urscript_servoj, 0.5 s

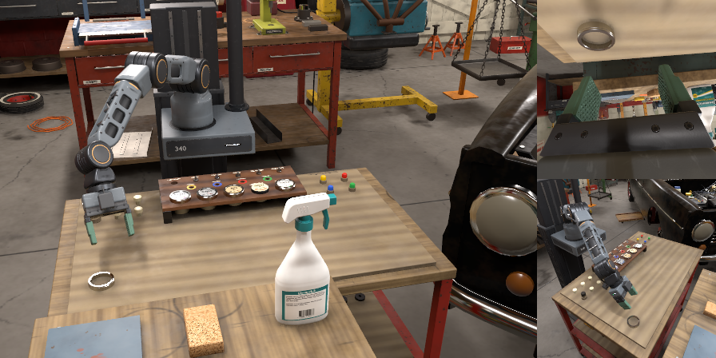R joints 25 65 54 38 39 114, 722 -228 115, 58 16 -80, -27 96 0, 76. Torso joints 528. Base. Camera 1925 -62 845, -88 15 -45, 17 98 0
servoj([0.4354, 1.1285, 0.9379, 0.6719, 0.6751, 1.9844])
rq_move(49)
set_torso([0.528])
set_base([0.000, 0.000, 0.0000])

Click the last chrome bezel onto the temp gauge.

servoj([0.3951, 1.3362, 0.6942, 0.4351, 0.3801, 2.5598])
set_base([0.000, 0.000, -0.0003])
